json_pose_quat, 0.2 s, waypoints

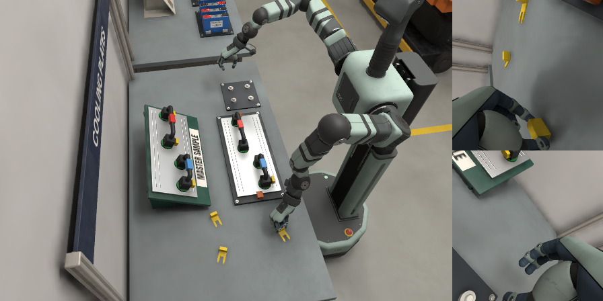R 512 -412 151, 0 0 -100, 100 1 0, 35, tips 13 15 105, 20 63 105, 5 63 106, -8 34 55. L 449 360 19, -13 40 -91, -95 -31 0, 13, tips 13 -21 104, 12 -56 105, 5 -36 60, -9 -34 53. Base. Camera 739 852 1199, -10 -59 -80, -99 17 0
{"right": {"position": [0.512, -0.412, 0.151], "rotation": [0.000, 0.704, 0.710, 0.000], "gripper": 0.035, "thumb": [0.013, 0.015, 0.105], "index": [0.020, 0.063, 0.105], "middle": [0.005, 0.063, 0.106], "ring": [-0.008, 0.034, 0.055]}, "left": {"position": [0.449, 0.360, 0.019], "rotation": [0.129, -0.789, 0.575, 0.176], "gripper": 0.013, "thumb": [0.013, -0.021, 0.104], "index": [0.012, -0.056, 0.105], "middle": [0.005, -0.036, 0.060], "ring": [-0.009, -0.034, 0.053]}, "base": [0.000, 0.000, 0.000]}

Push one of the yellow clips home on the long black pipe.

{"right": {"index": [0.020, 0.062, 0.105]}, "left": {"position": [0.449, 0.354, 0.044], "rotation": [0.129, -0.780, 0.587, 0.173], "gripper": 0.000, "thumb": [0.014, -0.034, 0.101], "index": [0.014, -0.045, 0.103], "middle": [0.005, -0.036, 0.058], "ring": [-0.009, -0.034, 0.051]}}
